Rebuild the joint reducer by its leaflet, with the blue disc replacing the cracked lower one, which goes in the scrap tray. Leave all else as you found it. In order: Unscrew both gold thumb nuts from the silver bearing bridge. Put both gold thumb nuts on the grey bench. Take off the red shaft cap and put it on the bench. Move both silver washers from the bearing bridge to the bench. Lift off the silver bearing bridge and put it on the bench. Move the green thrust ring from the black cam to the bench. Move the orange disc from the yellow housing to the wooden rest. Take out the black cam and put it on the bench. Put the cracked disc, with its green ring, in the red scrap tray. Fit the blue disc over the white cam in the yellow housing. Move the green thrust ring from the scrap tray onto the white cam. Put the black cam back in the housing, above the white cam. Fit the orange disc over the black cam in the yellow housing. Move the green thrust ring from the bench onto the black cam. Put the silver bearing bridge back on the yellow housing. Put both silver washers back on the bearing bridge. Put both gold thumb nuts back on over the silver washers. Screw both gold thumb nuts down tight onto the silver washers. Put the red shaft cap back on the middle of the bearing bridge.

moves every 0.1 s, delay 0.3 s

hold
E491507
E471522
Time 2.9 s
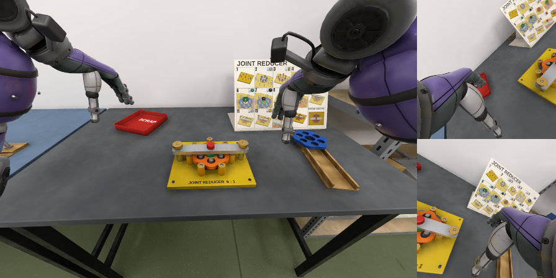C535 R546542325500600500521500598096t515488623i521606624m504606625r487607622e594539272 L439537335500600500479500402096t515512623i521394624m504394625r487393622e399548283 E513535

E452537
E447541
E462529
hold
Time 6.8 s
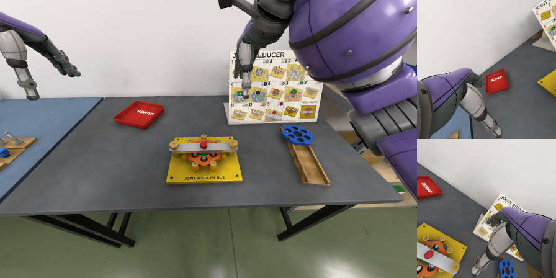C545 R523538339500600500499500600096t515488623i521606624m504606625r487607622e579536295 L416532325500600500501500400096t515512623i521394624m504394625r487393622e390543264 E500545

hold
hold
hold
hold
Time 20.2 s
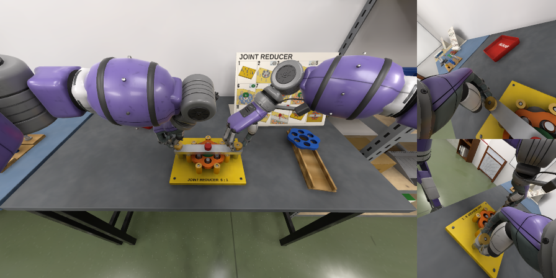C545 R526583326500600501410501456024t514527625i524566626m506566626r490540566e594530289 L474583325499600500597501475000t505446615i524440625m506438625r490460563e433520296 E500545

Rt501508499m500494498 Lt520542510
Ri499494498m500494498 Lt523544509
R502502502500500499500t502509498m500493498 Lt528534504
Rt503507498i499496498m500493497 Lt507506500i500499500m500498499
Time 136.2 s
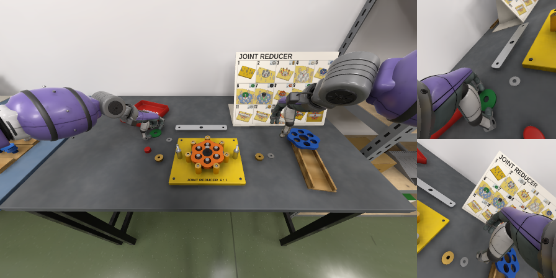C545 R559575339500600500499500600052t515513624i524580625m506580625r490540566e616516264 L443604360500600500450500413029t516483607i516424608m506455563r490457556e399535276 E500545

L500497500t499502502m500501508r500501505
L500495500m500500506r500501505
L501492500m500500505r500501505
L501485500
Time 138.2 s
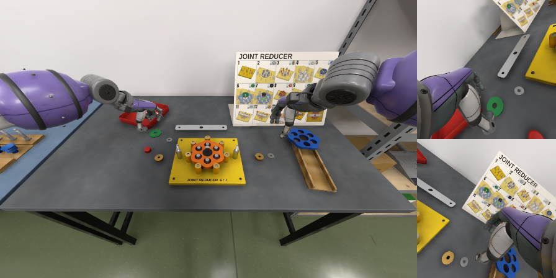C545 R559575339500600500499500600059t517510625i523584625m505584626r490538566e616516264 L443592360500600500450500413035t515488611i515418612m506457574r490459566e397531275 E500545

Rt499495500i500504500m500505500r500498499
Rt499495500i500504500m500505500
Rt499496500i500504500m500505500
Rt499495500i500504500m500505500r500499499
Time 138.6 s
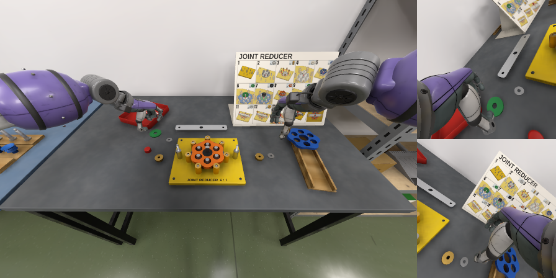C545 R559575339500600500499500600067t517507626i522589625m505589627r490537565e616516264 L443592360500600500450500413035t515488611i515418612m506457574r490459566e397531275 E500545

Rt499495500i501504500m500505500
Rt500495499i501504499m500505499
R499500500t500493499i502524492m500526495
R495501498500497500500i502524492m500526494 L499495501
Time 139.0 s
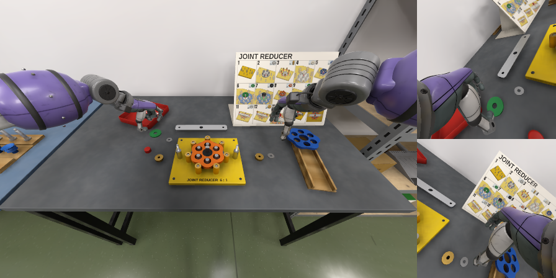C545 R559575339500600500499500600082t515499626i522595625m505596627r490535563e616516264 L443592360500600500450500413035t515488611i515418612m506457574r490459566e397531275 E500545

R488502497500492499500i502524490m500522494 L499489501e500492500
R477503494500485499500i501518489m500514495 L498480501
R466503491499479500500i501514489m500509497 L498473502
R458503488499474500500i501512490e491496512 L497469501
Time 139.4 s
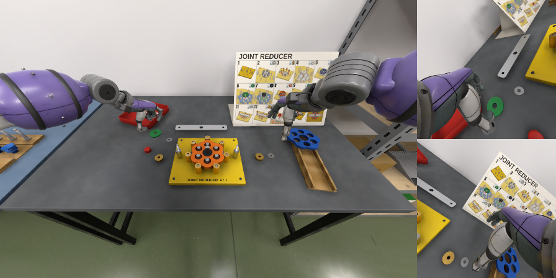C545 R558575338500600500496500600096t515493624i525618618m504620622r490535563e616516264 L443591360500600500450500413035t515488611i515418612m506457574r490459566e397530275 E500545

R453502486499471500500i501508492e488494515 L497469500
R452500486500470500500i501508492e486495517 L497478499
R452500486500470500500i501508492e483495519 L499487500
R452500486499470500500i501508491 L500495500
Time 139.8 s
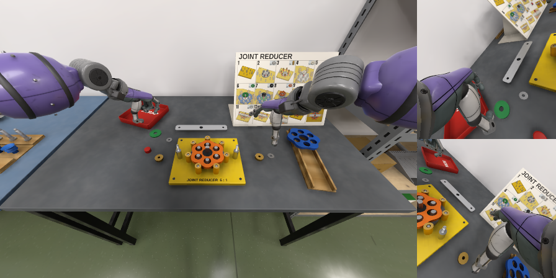C545 R543576334501600499463501593096t515492624i526634607m504631619r490535563e612514270 L442579361500600500450500413035t515488611i515418612m506457574r490459566e397525274 E500545

R451500486499470500500
R453503487499469501500
R458507488499471501500
R467513491500479501500e478506519
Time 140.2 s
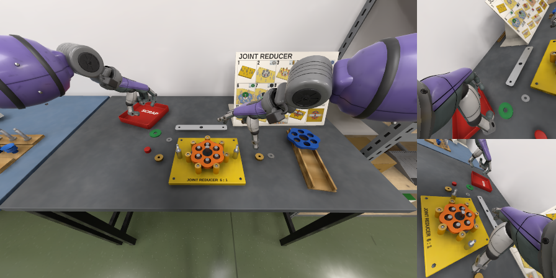C545 R522576327502600499426502568096t515492624i527642599m504631619r490535563e603512279 L442574360500600500450500413035t515488611i515418612m506457574r490459566e396524273 E500545

R477517494500489500500e483506514
R488516497500495500500e489507509
R496514498
R500507500
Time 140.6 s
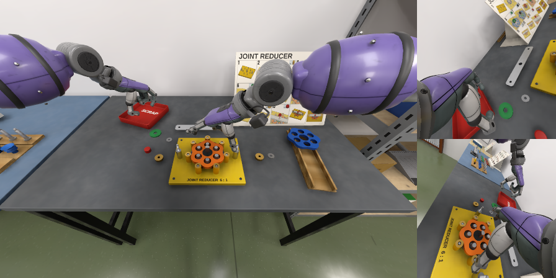C545 R505581322502600499407502536096t515492624i527643598m504631619r490535563e593516287 L442575360500600500450500413035t515488611i515418612m506457574r490459566e397524273 E500545

hold
hold
hold
hold
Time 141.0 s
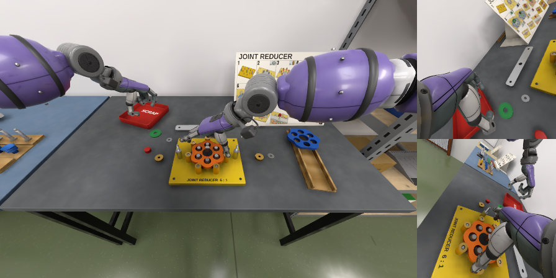C545 R504585322502600499406502535096t515492624i527643598m504631619r490535563e592517288 L442575360500600500450500413035t515488611i515418612m506457574r490459566e397524273 E500545

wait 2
R500503500
R499506500
R499508500
R500509500
R500508500
R500507500
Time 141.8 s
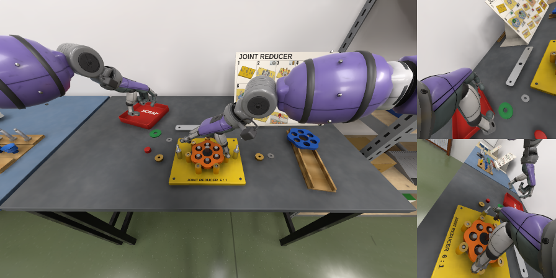C545 R503586322502600499406502535096t515492624i527643598m504631619r490535563e592519289 L442575360500600500450500413035t515488611i515418612m506457574r490459566e397524273 E500545

R500507500
R500506500
R500505500
R501504500
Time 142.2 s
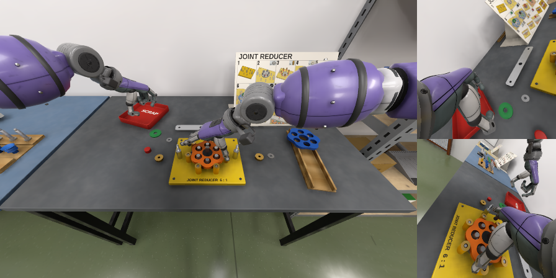C545 R503590322502600499406502535096t515492624i527643598m504631619r490535563e592520289 L442575360500600500450500413035t515488611i515418612m506457574r490459566e397524273 E500545

R501503500
hold
hold
hold
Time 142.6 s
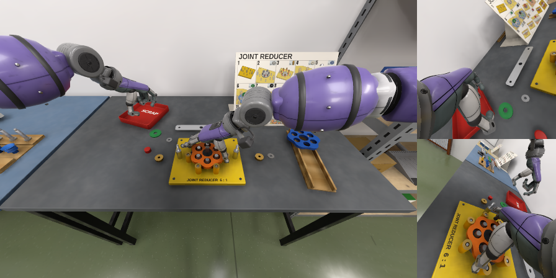C545 R504592322502600499406502535096t515492624i527643598m504631619r490535563e592521289 L442575360500600500450500413035t515488611i515418612m506457574r490459566e397524273 E500545

Rt500507500m500492503
hold
hold
Rt499504500m499494503
Rt498506500m499491504
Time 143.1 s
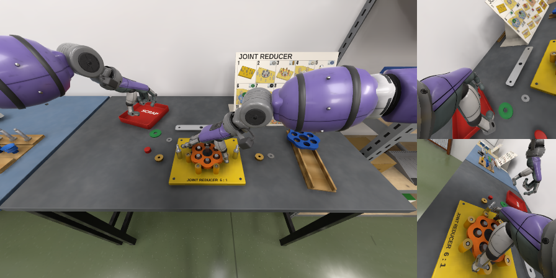C545 R504592322502600499406502535096t516497625i527643598m504627620r490535563e592521289 L442575360500600500450500413035t515488611i515418612m506457574r490459566e397524273 E500545

Rt498508500m499488505
Rt497506500m499486506
Rt496504500m500483506
Rt496503500m501480507
hold
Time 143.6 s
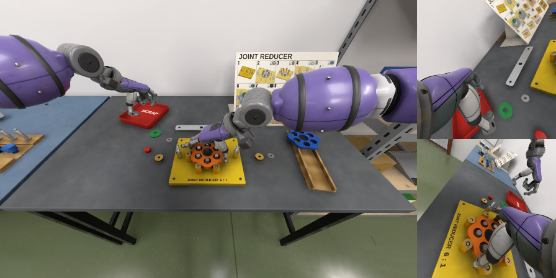C545 R504592322502600499406502535096t515498624i527643598m503626621r490535563e592521289 L442575360500600500450500413035t515488611i515418612m506457574r490459566e397524273 E500545

hold
hold
hold
R501500500500501501500
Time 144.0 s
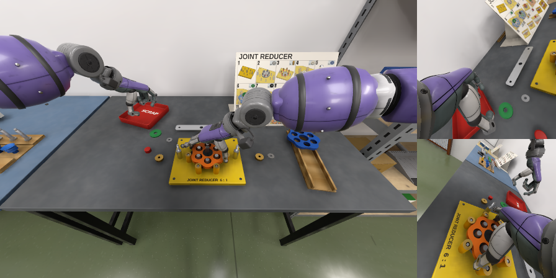C545 R503592322502600499406502535096t514496624i527643598m504624622r490535563e592521289 L442575360500600500450500413035t515488611i515418612m506457574r490459566e397524273 E500545

hold
R502500500501500502500
R502499500
hold
hold
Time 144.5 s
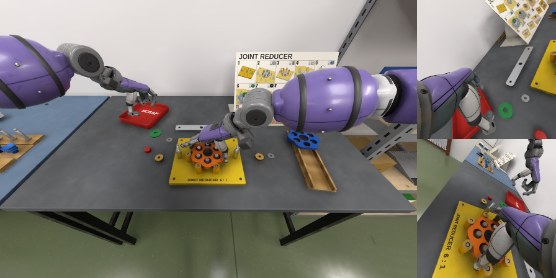C545 R503592322500600500406500535096t514496624i527643598m504624622r490535563e593522289 L442575360500600500450500413035t515488611i515418612m506457574r490459566e397524273 E500545

R501499500
R501498500
R501497500499500499500
R500497500499500498500
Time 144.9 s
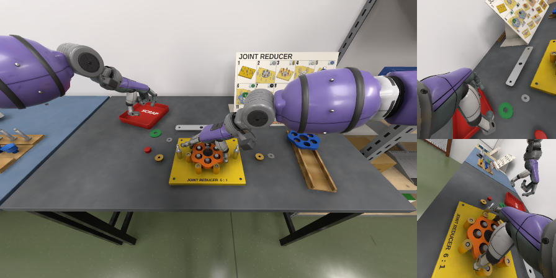C545 R503592322500600500406500535096t514496624i527643598m504624622r490535563e593522288 L442575360500600500450500413035t515488611i515418612m506457574r490459566e397524273 E500545

R500496501
R501495500500500499500
R502494500
R501494500
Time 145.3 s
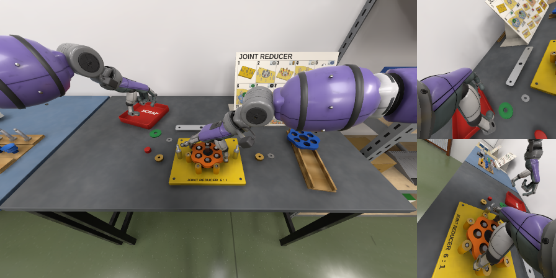C545 R503591322501600499406502535096t514496624i527643598m504624622r490535563e592521289 L442575360500600500450500413035t515488611i515418612m506457574r490459566e397524273 E500545

R502493500t502504500m501502498
R502492499t505501500m501506496
R501490499t506500500m501509494e500491498
R500489499t501499500m500504497
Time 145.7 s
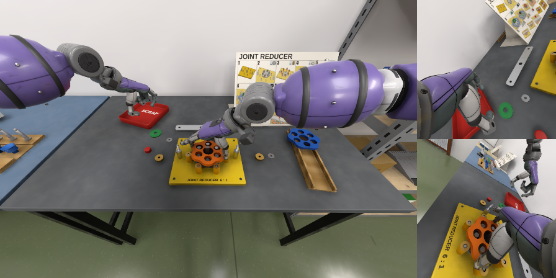C545 R504588322502600499406502535096t513499624i527643598m504621623r490535563e592520288 L442575360500600500450500413035t515488611i515418612m506457574r490459566e397524273 E500545

R500491499m499499501
R500494499t498500500m499496503
R500492500
R499489501t499500500
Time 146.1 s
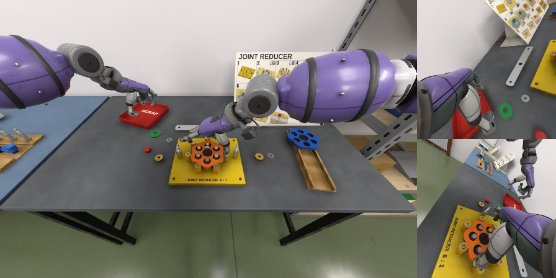C545 R504584321502600499406502535096t517499624i527643598m504627619r490535563e593517288 L442575360500600500450500413035t515488611i515418612m506457574r490459566e397524273 E500545

R499492501m500499501
R500497500
hold
hold
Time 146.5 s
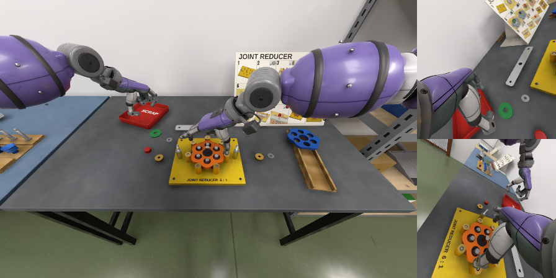C545 R504581322502600499406502535096t515499624i527643598m504624621r490535563e593516287 L442575360500600500450500413035t515488611i515418612m506457574r490459566e397524273 E500545

hold
hold
hold
Rt500493500m500508496
hold
Rt500495500
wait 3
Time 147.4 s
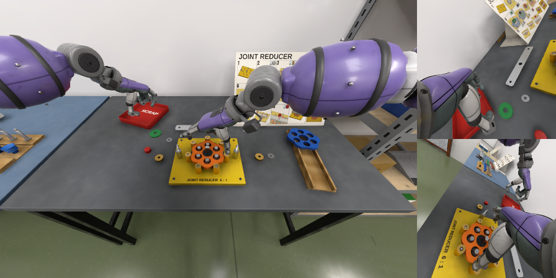C545 R504581322502600499406502535096t515493624i527643598m504630619r490535563e593516287 L442575360500600500450500413035t515488611i515418612m506457574r490459566e397524273 E500545

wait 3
R500504501
R500509501499501500500
R500511501
R499508502500500500500
R499505501
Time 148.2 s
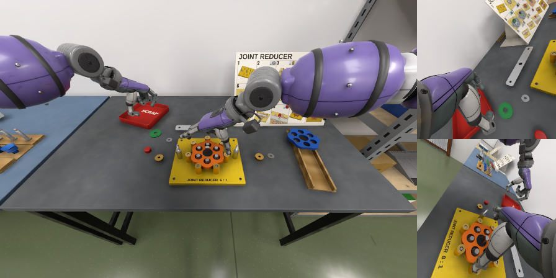C545 R504582322502600499407502535096t515492624i527643598m504631618r490535563e593517288 L442575360500600500450500413035t515488611i515418612m506457574r490459566e397524273 E500545

hold
hold
hold
hold
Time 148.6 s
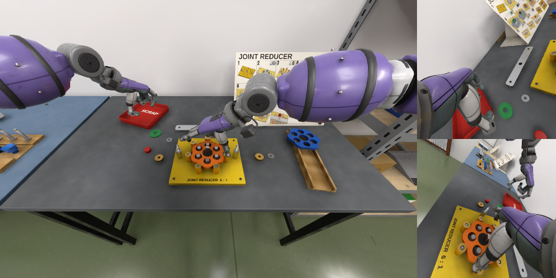C545 R504585322502600499407502535096t515492624i527643598m504631618r490535563e592518288 L442575360500600500450500413035t515488611i515418612m506457574r490459566e397524273 E500545

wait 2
R500500500500497500500
R500500501500492500500
R501500502500485500500
R501500503500479500500
R501499503500474500500
R501499503500471500500e489513508
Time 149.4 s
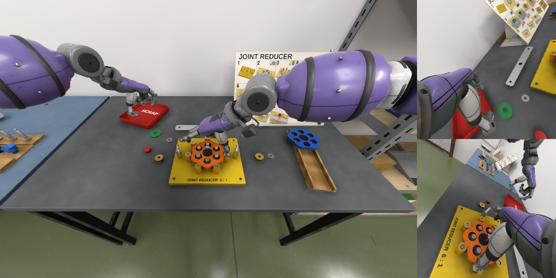C545 R504585322502600499404502527096t515492624i527643598m504631618r490535563e592520289 L442575360500600500450500413035t515488611i515418612m506457574r490459566e397524273 E500545

R502499504500470500500
R501500504500470500500
R501500504500473500500
R501500503500478500500
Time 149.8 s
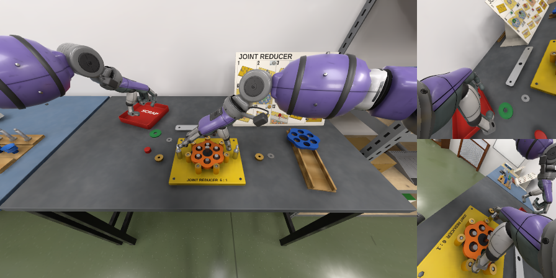C545 R504584324502600500401502489096t515492624i527643598m504631618r490535563e588526292 L442575360500600500450500413035t515488611i515418612m506457574r490459566e396524273 E500545

R501499502500484500500
R500499501501490500500e491498504
R500500500
R500500500500499499500
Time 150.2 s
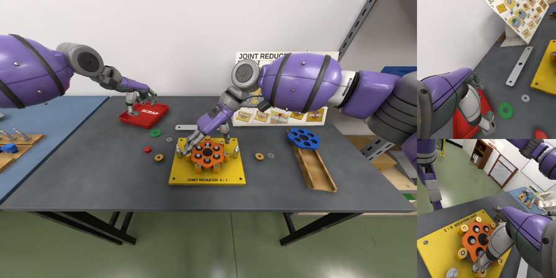C545 R505584325502600500412502453096t515492624i527643598m504631618r490535563e581530295 L442574360500600500450500413035t515488611i515418612m506457574r490459566e397524273 E500545

hold
hold
hold
hold
